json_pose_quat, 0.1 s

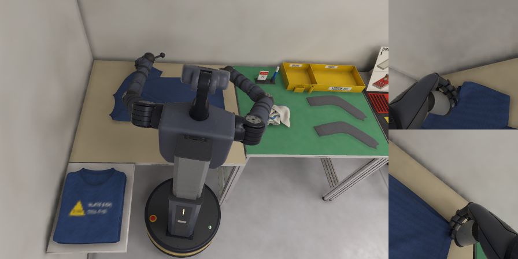R 705 -107 27, 4 1 -100, 99 15 4, 0, tips 16 43 121, 21 58 125, 4 57 124, -13 55 122, -28 56 109. L 704 394 25, 3 2 -100, -78 -63 -4, 0, tips 16 -46 121, 21 -61 125, 4 -60 124, -13 -59 122, -28 -61 109. Base. Camera -618 9 1338, 57 0 -82, 12 -99 9
{"right": {"position": [0.705, -0.107, 0.027], "rotation": [0.010, 0.651, 0.759, 0.015], "gripper": 0.000, "thumb": [0.016, 0.043, 0.121], "index": [0.021, 0.058, 0.125], "middle": [0.004, 0.057, 0.124], "ring": [-0.013, 0.055, 0.122], "little": [-0.028, 0.056, 0.109]}, "left": {"position": [0.704, 0.394, 0.025], "rotation": [0.016, -0.901, 0.433, -0.007], "gripper": 0.000, "thumb": [0.016, -0.046, 0.121], "index": [0.021, -0.061, 0.125], "middle": [0.004, -0.060, 0.124], "ring": [-0.013, -0.059, 0.122], "little": [-0.028, -0.061, 0.109]}, "base": [0.000, 0.000, 0.000]}

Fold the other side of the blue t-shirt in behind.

{"right": {"position": [0.705, -0.107, 0.031], "thumb": [0.016, 0.049, 0.119], "index": [0.020, 0.052, 0.123], "middle": [0.004, 0.055, 0.123], "ring": [-0.013, 0.054, 0.122], "little": [-0.028, 0.057, 0.109]}, "left": {"position": [0.703, 0.393, 0.035], "thumb": [0.016, -0.051, 0.119], "index": [0.021, -0.054, 0.123], "middle": [0.004, -0.058, 0.124], "ring": [-0.013, -0.057, 0.122], "little": [-0.028, -0.060, 0.109]}}
